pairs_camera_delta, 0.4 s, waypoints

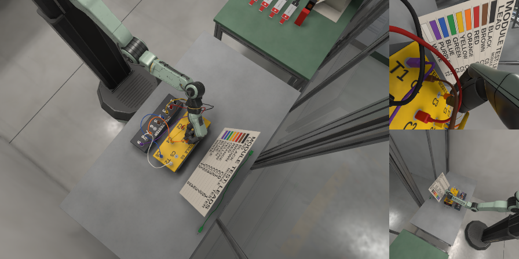R -31 51 1159, -55 60 58, 67 73 -12, 0, tips 24 43 149, 22 68 151, 8 53 78, -14 49 70. Base. Camera 1289, 0 -22 -98

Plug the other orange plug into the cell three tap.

position x=-1 y=+0 z=+3 rotation rx=+1.3 ry=+1.3 rz=-0.3 grip=+1 thumb thumb_x=+4 thumb_y=+36 thumb_z=-17 index index_x=+6 index_y=-37 index_z=-19 middle middle_x=+0 middle_y=+0 middle_z=+0 ring ring_x=+0 ring_y=+1 ring_z=+1 | base forward=+0 left=+0 turn_left=+0.1
